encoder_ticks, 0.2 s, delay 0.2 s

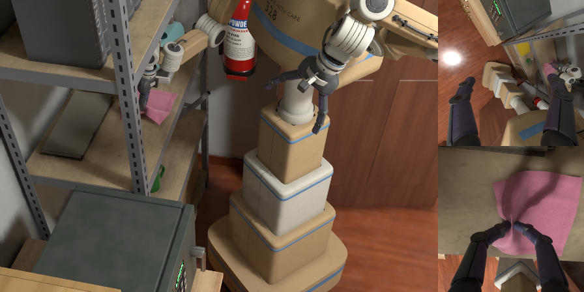R joints 23 6 -22 79 53 -96 100, 438 -303 994, 13 -12 -98, -68 -73 0, 2, tips 0 -7 147, 0 11 147. L joints 152 62 -116 110 -84 40 -109, 350 338 1411, 22 -34 -91, 29 -87 39, 126, tips 0 75 146, 0 -74 147. Torso joints 750. Camera 1008 1009 2200, -40 -59 -70, -83 55 1
2308,2117,1800,2947,2647,959,3182,2,0,-7,147,0,11,147,3779,2753,727,3295,1092,2501,808,126,0,75,146,0,-74,147,750

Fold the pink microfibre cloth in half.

2308,2125,1795,2955,2649,948,3184,0,0,2,142,0,-1,142,3779,2753,727,3295,1092,2501,807,126,0,75,146,0,-74,147,750
